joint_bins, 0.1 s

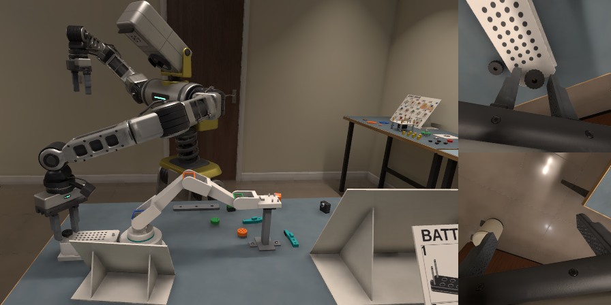R joints -10 119 45 119 -48 101 -132, 292 -279 382, 0 0 -100, 0 100 0, 110. L joints 90 31 -110 67 -82 72 140, 549 215 68, -1 0 -100, 97 26 -1, 37. Torso joints 477. Base. Camera 767 1010 513, -69 -67 -28, -70 71 4

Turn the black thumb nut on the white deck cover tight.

128 128 128 128 128 128 128 255 128 128 128 128 128 128 151 0 128 128 128 128
